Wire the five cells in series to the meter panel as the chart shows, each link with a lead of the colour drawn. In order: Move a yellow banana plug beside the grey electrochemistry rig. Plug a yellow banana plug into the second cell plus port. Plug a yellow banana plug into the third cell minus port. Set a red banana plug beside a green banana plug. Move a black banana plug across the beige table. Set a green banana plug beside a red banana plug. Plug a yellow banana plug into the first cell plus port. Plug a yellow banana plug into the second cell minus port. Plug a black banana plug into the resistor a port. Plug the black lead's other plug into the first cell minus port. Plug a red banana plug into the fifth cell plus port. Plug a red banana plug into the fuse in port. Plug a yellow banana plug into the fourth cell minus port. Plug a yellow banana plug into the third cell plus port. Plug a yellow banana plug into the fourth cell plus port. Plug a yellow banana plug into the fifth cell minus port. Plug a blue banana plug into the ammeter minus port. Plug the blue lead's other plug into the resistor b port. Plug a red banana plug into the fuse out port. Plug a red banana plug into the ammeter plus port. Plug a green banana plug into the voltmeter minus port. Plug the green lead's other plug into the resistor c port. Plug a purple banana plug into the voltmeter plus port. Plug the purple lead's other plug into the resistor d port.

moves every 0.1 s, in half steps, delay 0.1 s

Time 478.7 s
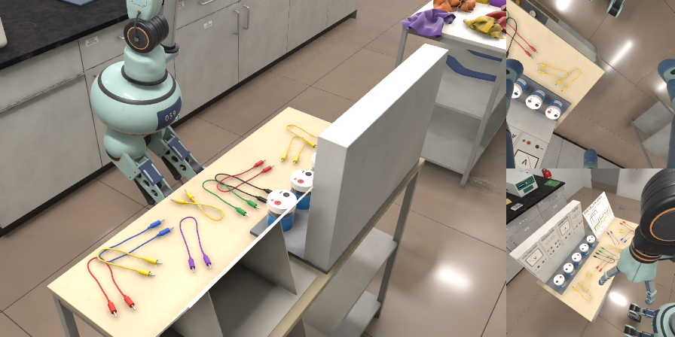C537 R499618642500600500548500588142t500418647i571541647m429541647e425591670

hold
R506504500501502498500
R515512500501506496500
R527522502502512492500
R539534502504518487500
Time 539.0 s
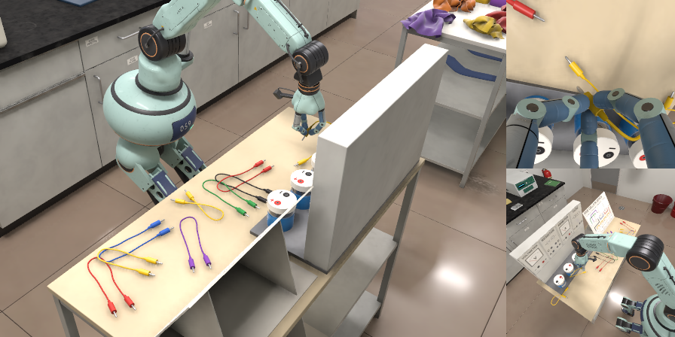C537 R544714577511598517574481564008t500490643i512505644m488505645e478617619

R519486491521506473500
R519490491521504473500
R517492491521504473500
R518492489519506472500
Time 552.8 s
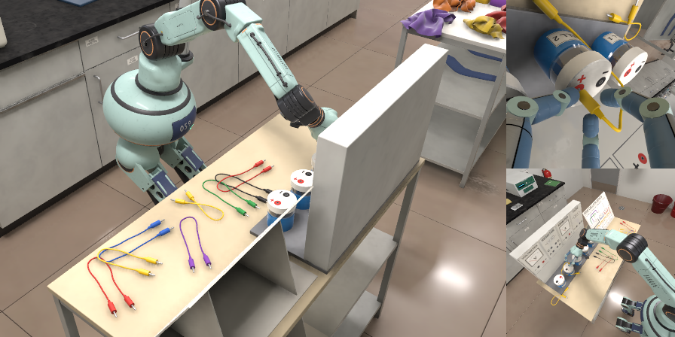C537 R567714567559569542555428542025t500478647i517510647m483510647e481634602

R500500500492500512500
R500502500488500517500t500501500i499499500m501499500
R501500502485500521500t500501500i500499500
R501498502483500520500
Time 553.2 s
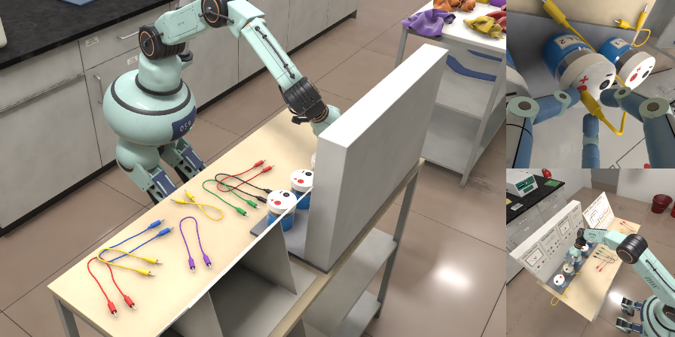C537 R567714568550579537563438548024t500479647i517510647m483510647e482632605

R502496501483500522500t500501499
R504496501485500523500
R504498501483500522500
R504500501483500522500t500501500
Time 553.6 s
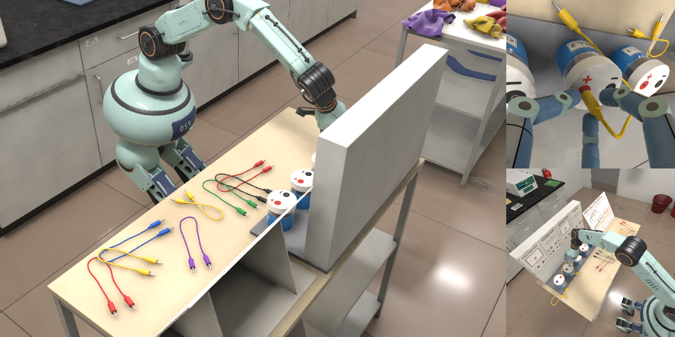C537 R567714567536589526571455554023t500480646i517509647m484509647e485631609

R502498501485500521500
R501498502486500519500
R502498501489500515500
R502498501493500510500
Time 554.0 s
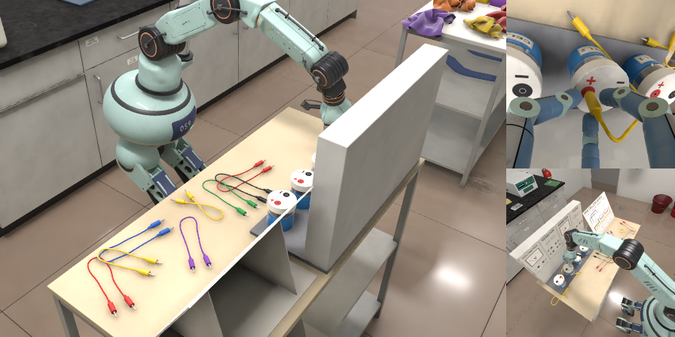C537 R567714567523596517576471558022t500481647i517509647m484509647e488632611

R500500500496500505500
hold
hold
R503500503t500501500i499500500
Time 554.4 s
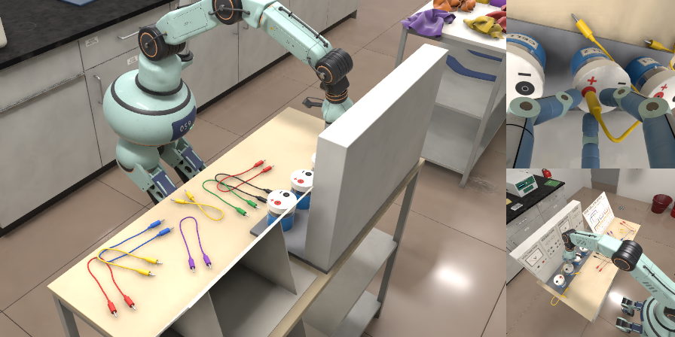C537 R567714567521596515577474558022t500481647i517509647m484509647e489633612

R505500504t500504499i494497498m505497498
R503500503t500505500i496498500m504498500
R501498502t500502499i498499499m502499499
Rt500508497i491495496m509495496
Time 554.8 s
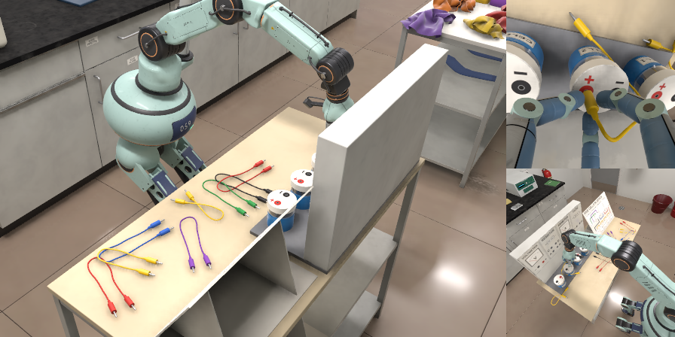C537 R568713568521596515577474558014t500485646i513508646m487507646e489633612

Rt500504501i497498501m503498501
Rt500498501i501500501
Rt500503498i495497497m505497497
Rt500512493i484491489m515491489
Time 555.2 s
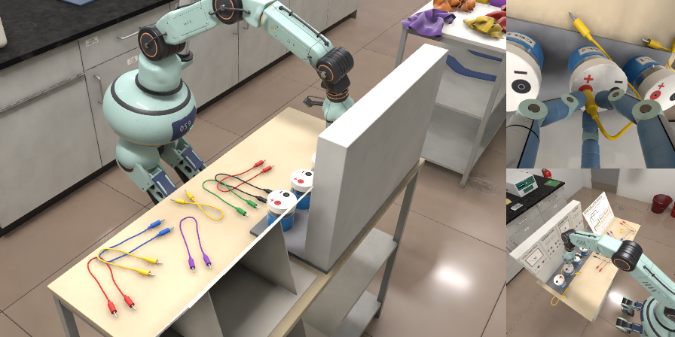C537 R568713568521596515577474558011t500485646i512507646m489506647e489633612

Rt500520488i476486482m523487481
Rt500518489i477487483m521489483
Ri478488484m521489485
Rt500517490m520489485
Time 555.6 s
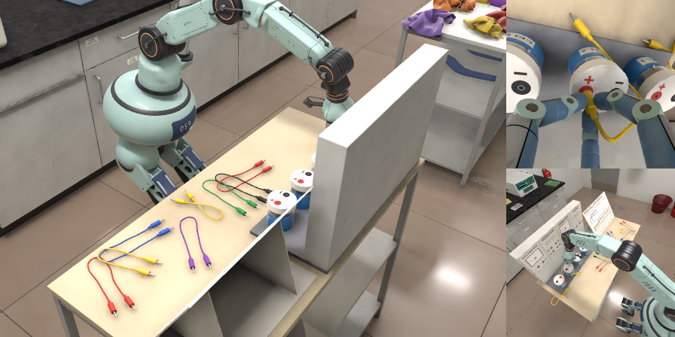C537 R568714568521597515577474558007t500488645i510506645m491505644e489633612

hold
hold
R502500499
R502502499
R502504501
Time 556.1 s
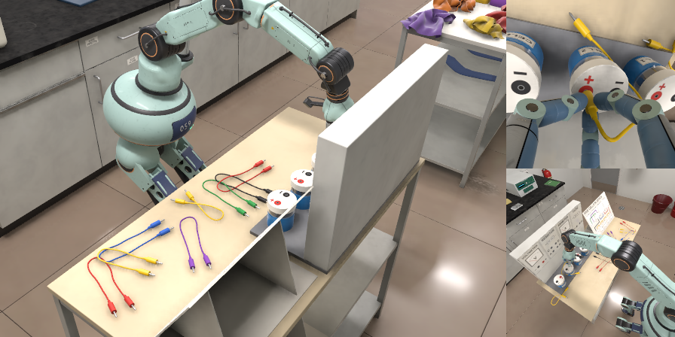C537 R568714568521597515577474558007t500488645i510506645m491505644e489633612

hold
R502506501
R500508500
hold
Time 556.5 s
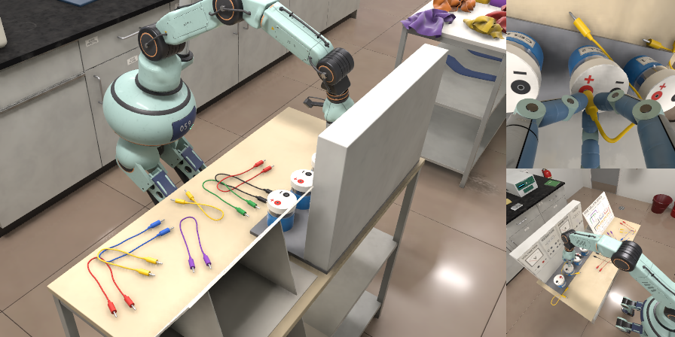C537 R568714568521597515577474558007t500488645i510506645m491505644e489633612

hold
hold
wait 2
Rt500516491i479486484m521489485
R502508501
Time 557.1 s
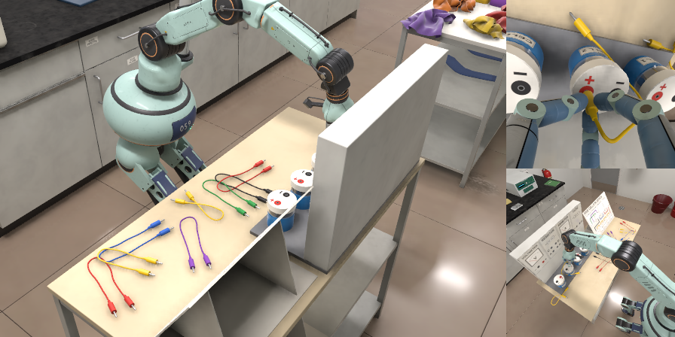C537 R568714568521596515577474558007t500488644i510506645m491505644e489633612

R502510501
R502512501
R500514500
R500514500
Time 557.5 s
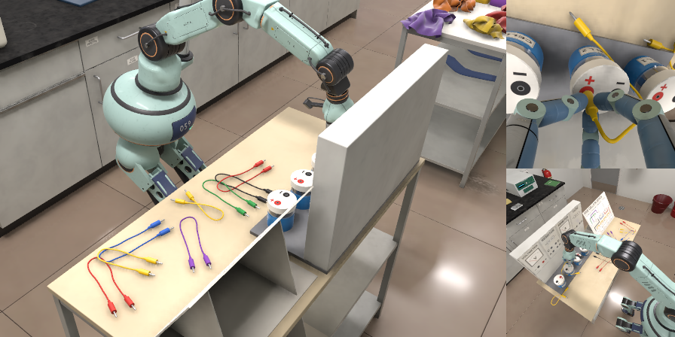C537 R568714568521596515577474558007t500488644i510506644m491505644e489633612

R500514500
R502516501
hold
R502512501
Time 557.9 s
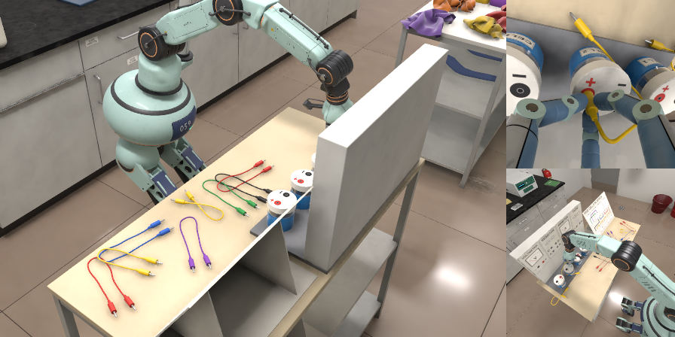C537 R568715568521596515577474558007t500488644i510506644m491505644e489634612

R502512501
R502512501
R502512501
hold
hold
hold
hold
hold
hold
R502510501
R502506501
hold
R502504501
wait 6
R500500500
R500498500
hold
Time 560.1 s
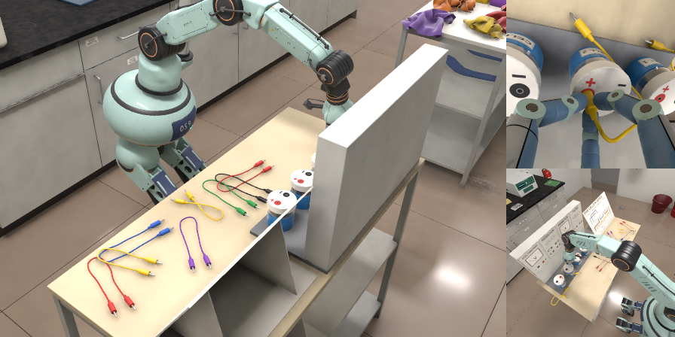C537 R568715568521597515577474558007t500488645i510505645m491505644e489634612

R500496500
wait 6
R502494501
R502490501
R502488501
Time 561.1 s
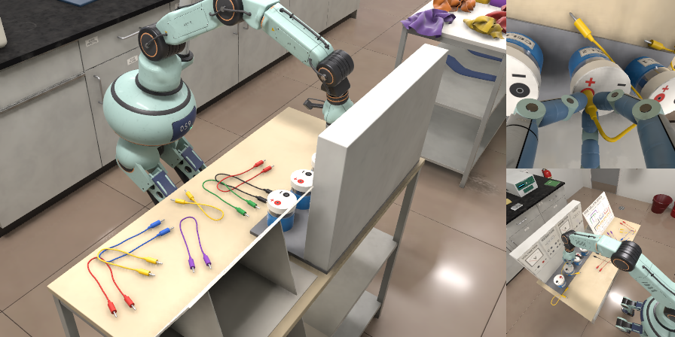C537 R568715568521597516577474558007t500487645i511505645m491505644e489634612

R502488501
hold
hold
R500492500
hold
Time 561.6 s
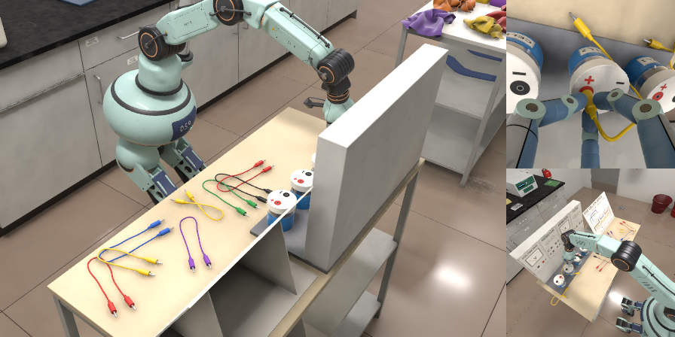C537 R568714568521597515577474558007t500487645i511505645m491505644e489633612

hold
hold
hold
hold
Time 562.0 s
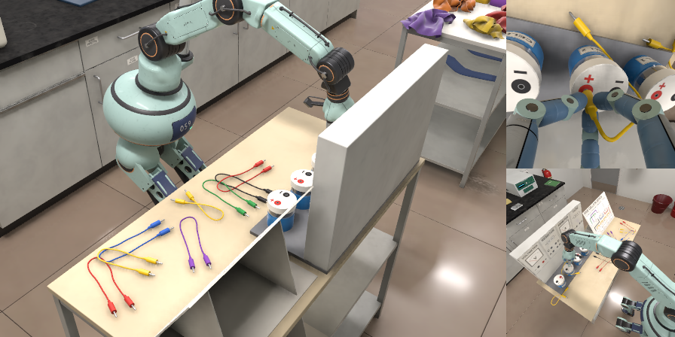C537 R568713568521597515577474558007t500487645i511505645m491505644e489633612

hold
R500500500
R500502500
R500504500
R500506500
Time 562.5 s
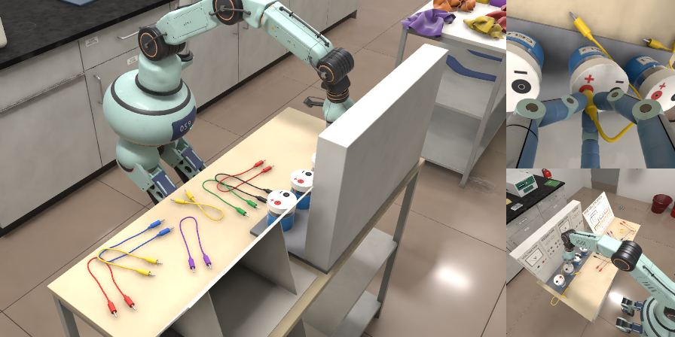C537 R568713568521597515577474558007t500488645i511505645m491505644e489633612

R500508500
R499510502
R499510502
R500510500
R500512500
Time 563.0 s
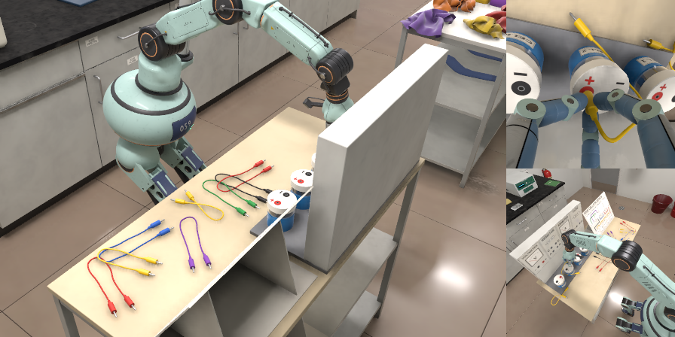C537 R568714568521596515577474558007t500488645i510506645m491505644e489633612

R500514500
hold
R501514502
R501516502
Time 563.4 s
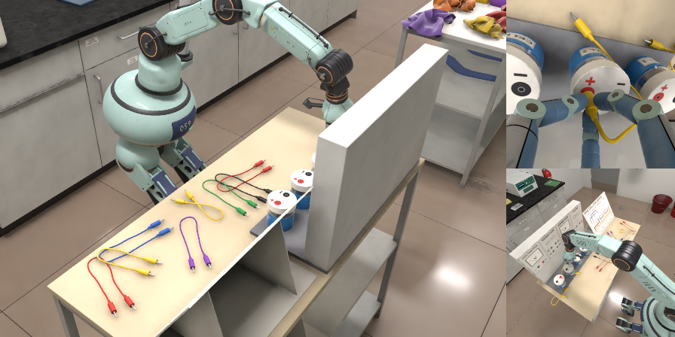C537 R568714568522596515577474558007t500488644i510506644m491505644e489633612

R500518500
R500516500t501515491m521490484
R502516501
R502518501
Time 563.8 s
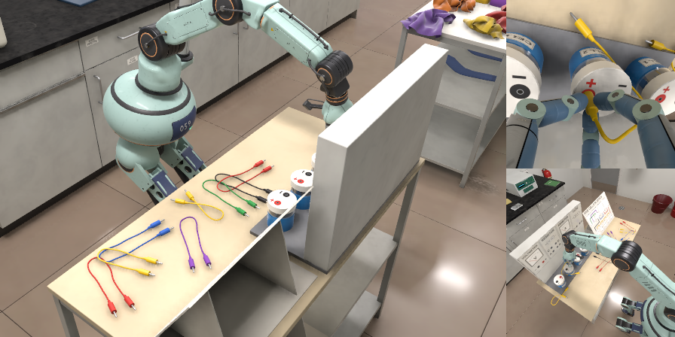C537 R568716568522596515577474558007t500488644i511506644m491506644e489634612

R501518502
R501520502t501515492m521489485
R501522502t501514492
R502502499500500500500t500516492i478487485m520488486
R502502501
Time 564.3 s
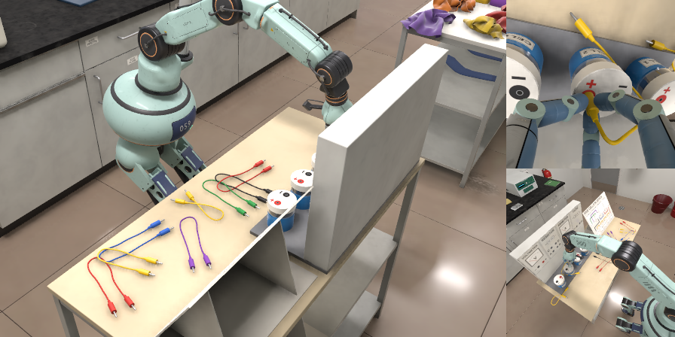C537 R568715568522596515577474558007t500488644i510506644m491506644e489633612

R502504501
hold
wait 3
R502504501501500502500
R502502501
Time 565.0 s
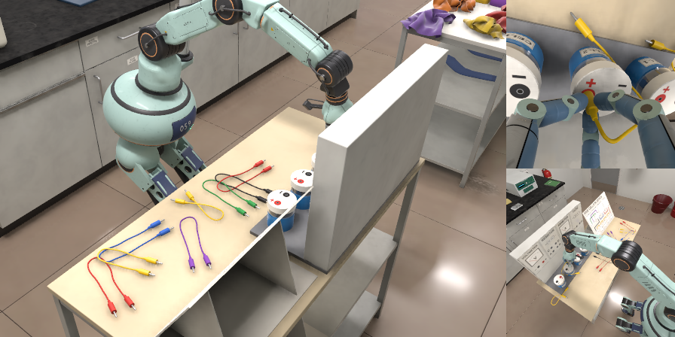C537 R568715568522596515577474558007t500488645i510506644m491505644e489634612

R500502500
R500500500
R499500502
R499498502
R499496502t500517490
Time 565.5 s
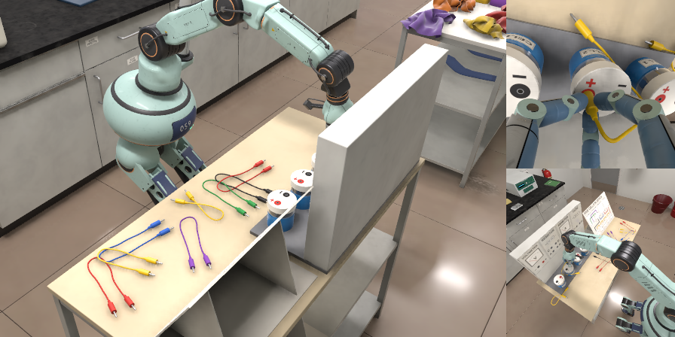C537 R568715568521597515577474558007t500488645i510506645m491505644e489634612

R502494501
R500494500
R500492500
hold
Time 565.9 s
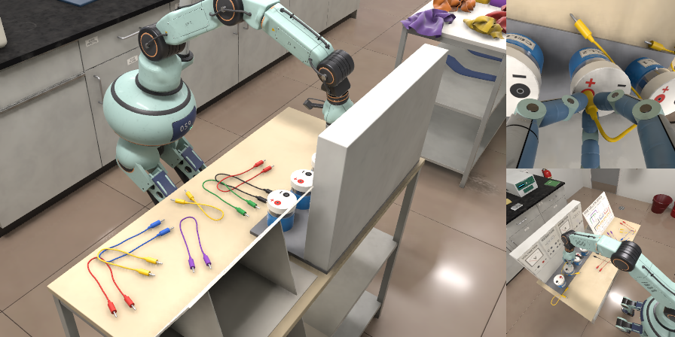C537 R568715568520597515577474558007t500488645i510506645m491505644e489634612

R500490500
R499490502
R499490502
R499490502
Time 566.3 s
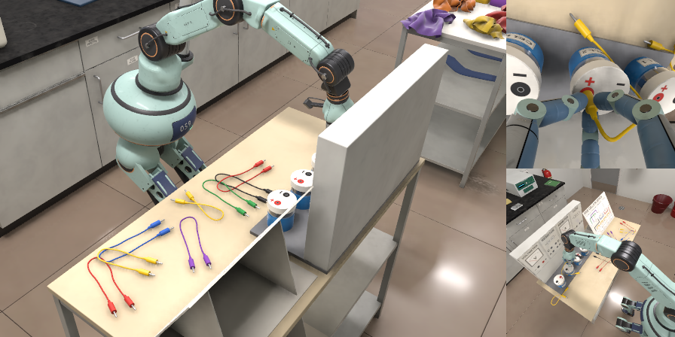C537 R568714568520597515577474558007t500488645i510506645m491505644e489633612

R499488502
Rm521490485
R500494500
R501496498
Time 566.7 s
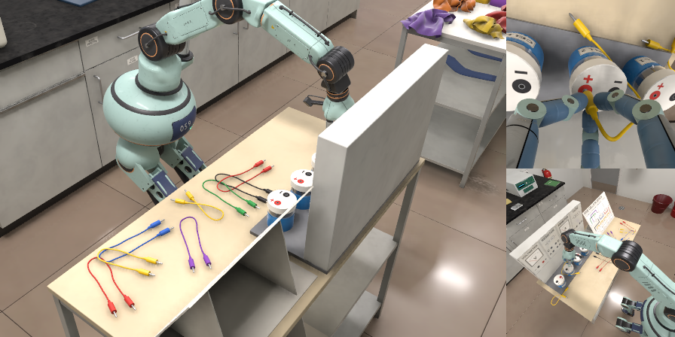C537 R568713568521597515577474558007t500488645i510506645m491505644e489633612

R500494500
hold
hold
R502498501
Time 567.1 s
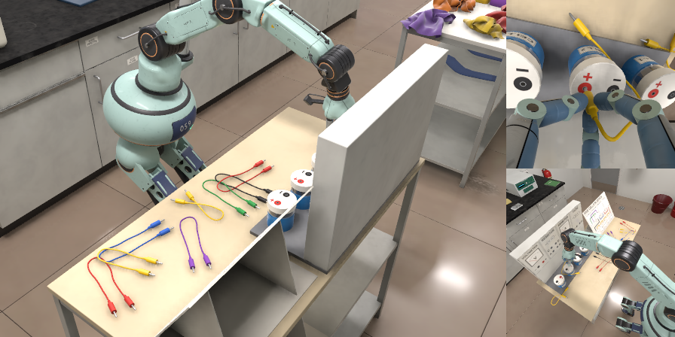C537 R568712568521597515577474558007t500488645i510506645m491505644e489633612

hold
R500496500
hold
R498498499
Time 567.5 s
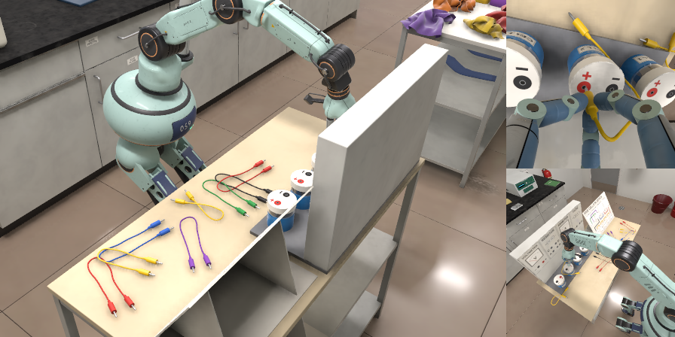C537 R568711568521597515577474558007t500488645i510506645m491505644e489633612

R500498500
R500498500
hold
hold
R501500498499500502500
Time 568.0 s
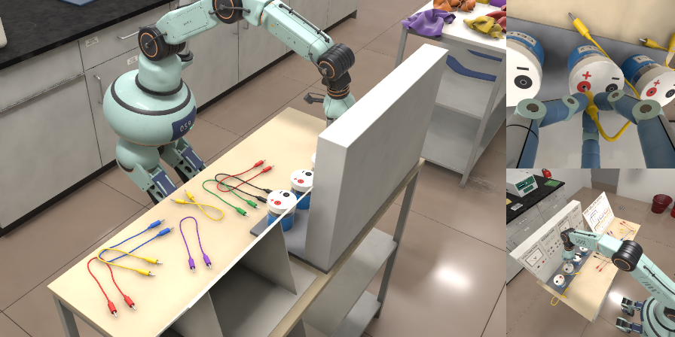C537 R568711568521597515577474558007t500488645i510506645m491505644e489632612

R501498498496500505500
R501500498496500505500
R500500500
hold
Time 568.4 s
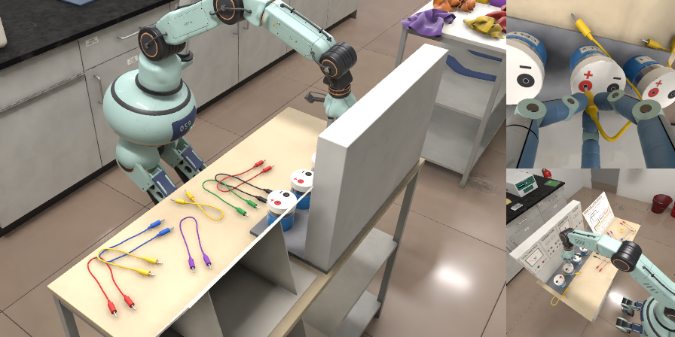C537 R568711568518597514578477559007t500488645i510506645m491505644e490633613

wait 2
R498502499
hold
R500504500
R500506500
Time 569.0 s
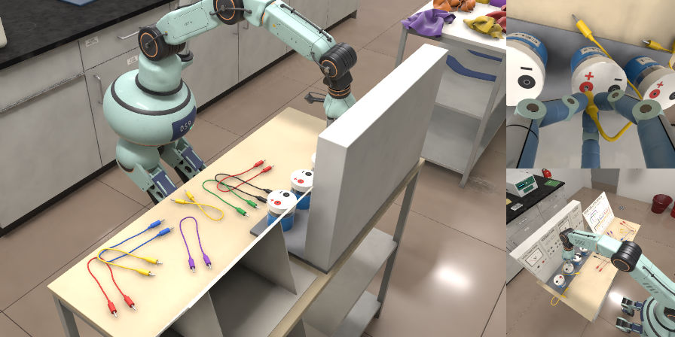C537 R567711568518597514578477559007t500488645i510506645m491505644e490633613

R500506500
hold
hold
hold
hold
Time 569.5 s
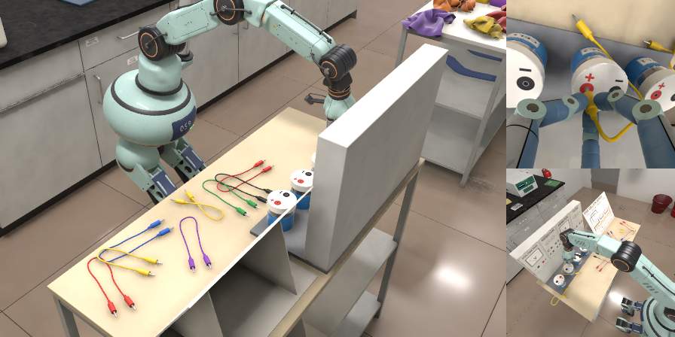C537 R567712568518597514578477559007t500488645i510506645m491505644e490633612

R500502500
R500504500
R500506500
R500508500t500517489i479487484m521491485
R500508500
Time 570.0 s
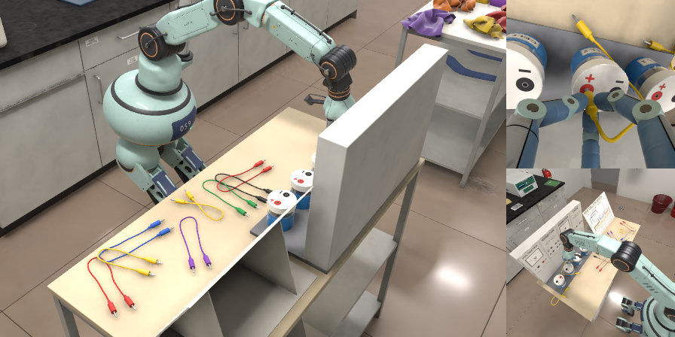C537 R567713568518597514578477559007t500489645i510506645m491506644e490634612

R500508500
R498510499
R500508500
R501508498
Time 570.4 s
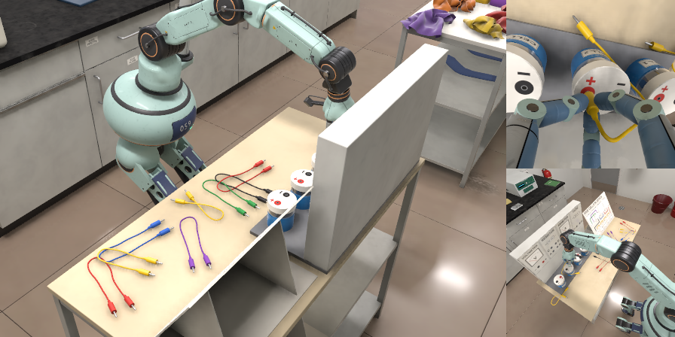C537 R567714568518597514578477559007t500489644i511506645m491506644e490634612

R501508498
R500508500
R500510500
R500512500
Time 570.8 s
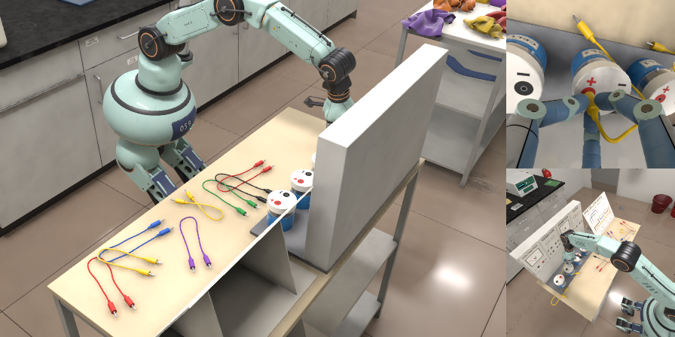C537 R567714568518597514578477559007t500489644i511507644m492507644e490634612

R500514500
R500516500t500515491m520489486
R502518501
R502516501
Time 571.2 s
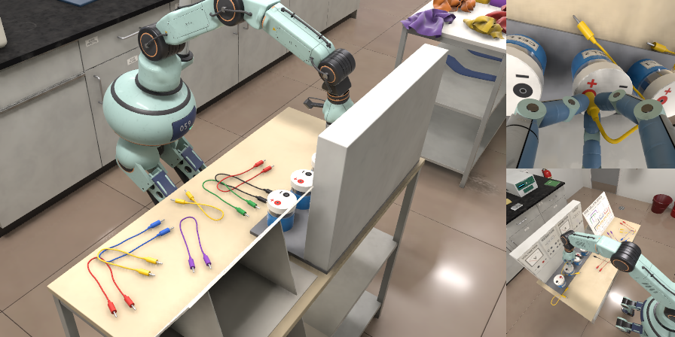C537 R567716568518597514578477559007t500490644i511507644m492507644e490634612

R500514500
R500516500
R502502499
R500500500
R500502500
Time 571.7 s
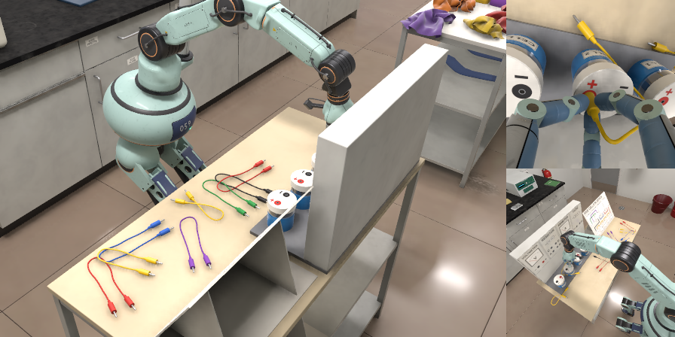C537 R568715568518597514578477559007t500489644i511507644m491506644e490634612

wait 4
R500500500
hold
R500498500i477487484
R500496500
R500494500
hold
R500496500
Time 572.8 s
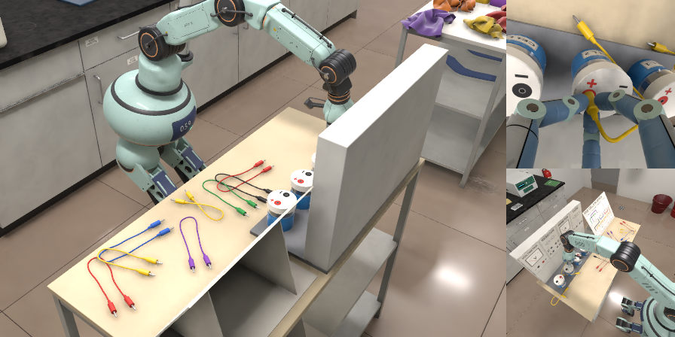C537 R568715568518597514578477559007t500489644i511507644m491506644e490634612

R500498500
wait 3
R500500500
hold
hold
Rt500509495i487493492m512494493
Rt500501500i499499500m501499500
Rt500498500i502501500m498501500
Rt500497500i502501500m498501500
hold
hold
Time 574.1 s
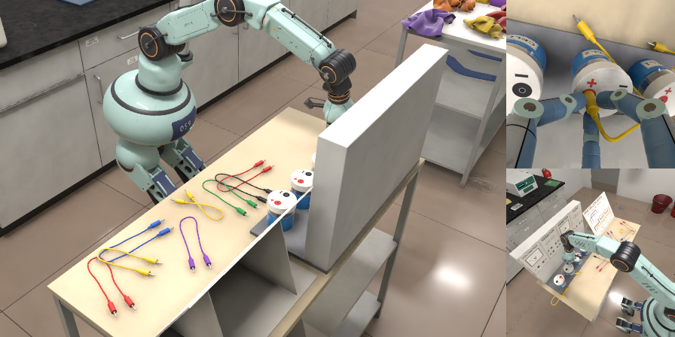C537 R568715568518597514578477559013t500485644i513508645m489507645e490634612

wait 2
R498496499
R498492499
R498486499
R498482499
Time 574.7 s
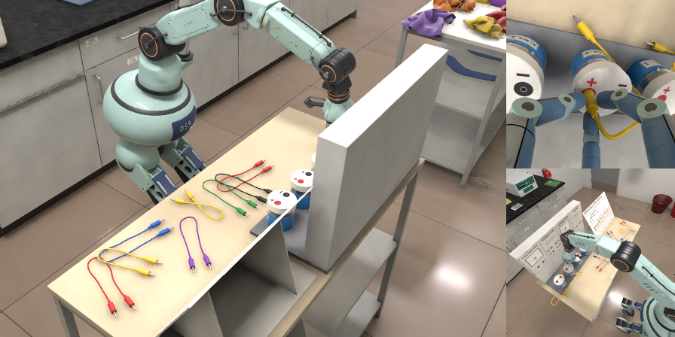C537 R567714568518597514578477559013t500485644i513508645m488508645e490634612

R499476498
R497472497t500498501i501501501m498501501
R489472497498500501500t500497501i503501501m496502501
R481476494494500505500t500496502m495502502
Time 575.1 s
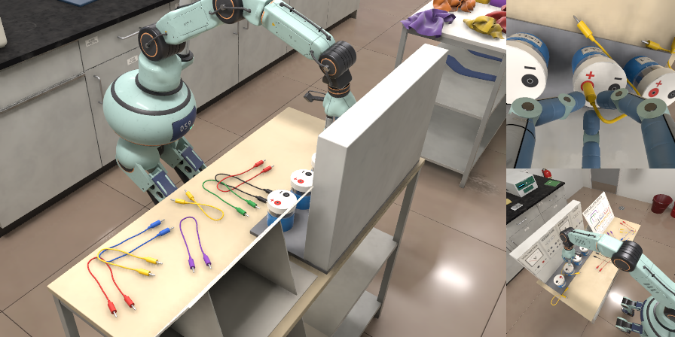C537 R566708567518598513578478559016t500484645i514508645m487508645e488631613

R476484497487496509500i503501501
R475490501479492513500t500498501i502501501
R475496507476488516500t500498500
R474500511475484520500t500499500m499500500
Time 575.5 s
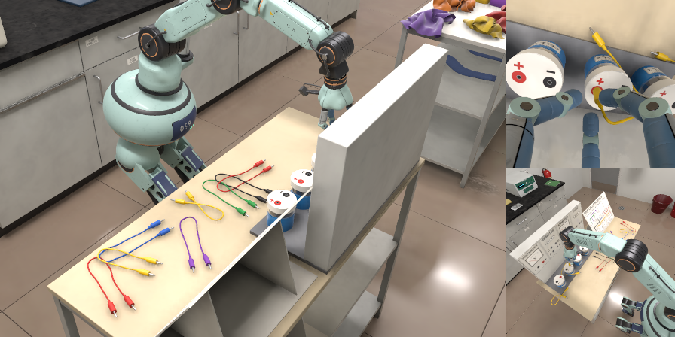C537 R560706567509600501576492565022t500481646i517509646m484510647e487626617

R472502517477482520500
R471502518477482520500
R469502518477482520500
R471502518478480518500i499500500m501500500
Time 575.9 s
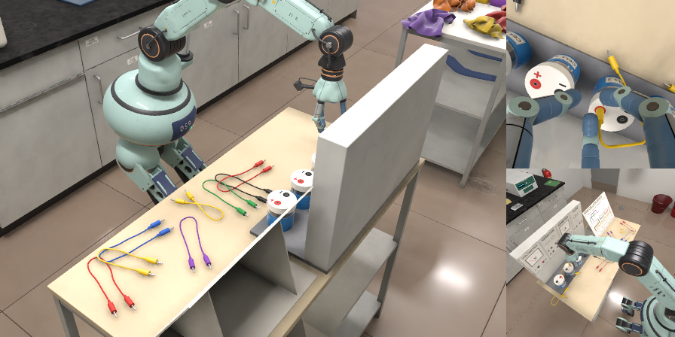C537 R553706570496599484566515574023t500480646i517510647m483510647e486620624

R474504517478478516500t500503499i495497498m505497498
R476506518480478517500t500499500i499500500m501500500
R480512517480478517500t500503499i496498498m504498498
R485516516480478517500t500500501i502501501m498501501
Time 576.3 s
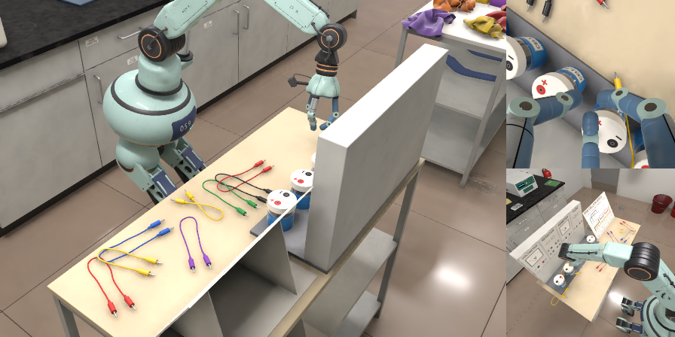C537 R548707573488594468550534580019t500481646i515508646m486508646e484616630

R487522517482476518500
R488524517484476518500i502501501
R490528518484474518500
R491530516487474517500
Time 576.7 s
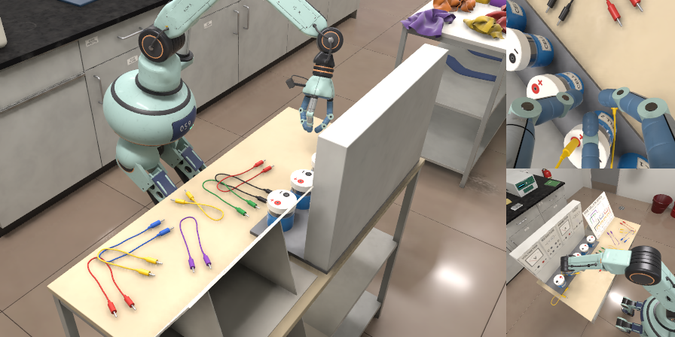C537 R545712576483587454529549582020t500482647i516509646m484509646e486615634

R493530515487474517500
R497530511485474514500
R499532510485472514500
R502530509487472515500
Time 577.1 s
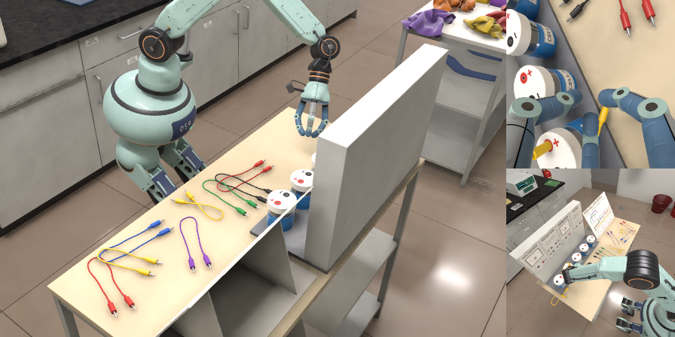C537 R545719578484580442506560580021t500482647i516509646m484509646e488617637

R503528509488470513500
R506528508488470513500
R507528511490470512500
R508528515490470512500
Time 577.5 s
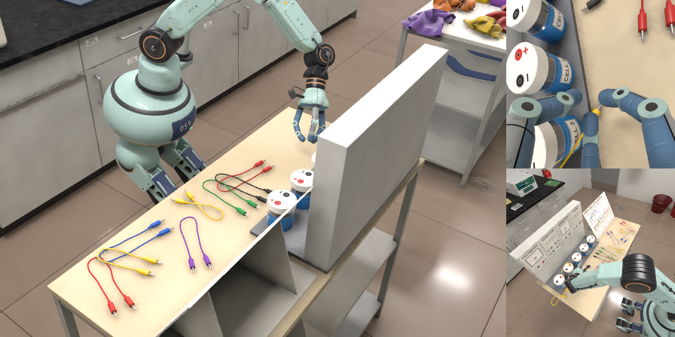C537 R546725580491573432482566573021t500482647i516509646m484509647e491619639

R508530515491472510500
R510534516493476510500
R513532512498484508500
R514526510
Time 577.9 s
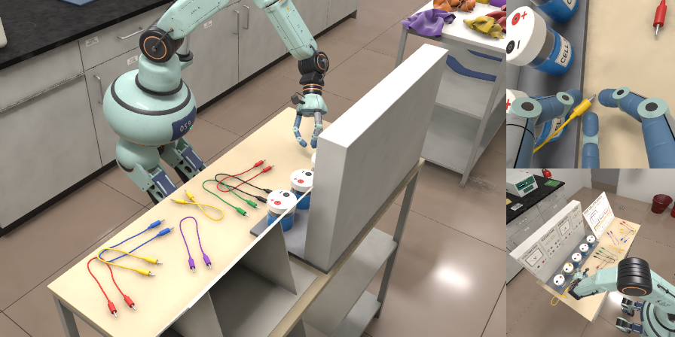C537 R549731583498569428465567565021t500482647i516509646m484509647e495622640

R506516506
R503504503500500500500
R500500500
hold
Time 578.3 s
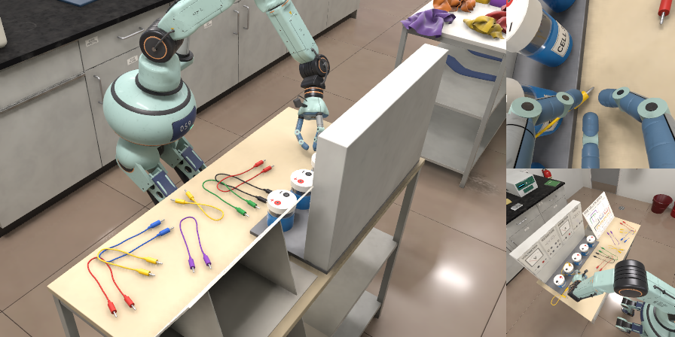C537 R550733584498569428465567565021t500482647i516509646m484509647e496624640

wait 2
R502500499
R505500497
R506502495
R507504496501500502500
